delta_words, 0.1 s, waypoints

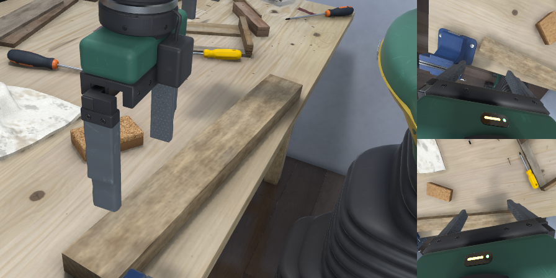R 15 262 811, 0 100 0, 38 0 92, 110. L -44 280 354, 0 100 0, 33 0 95, 110. Camera 470, 6 57 82, 99 -10 0

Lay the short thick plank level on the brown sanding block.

R right 1 tipaway 0 L right 6 down 3 away 17 ccw 5
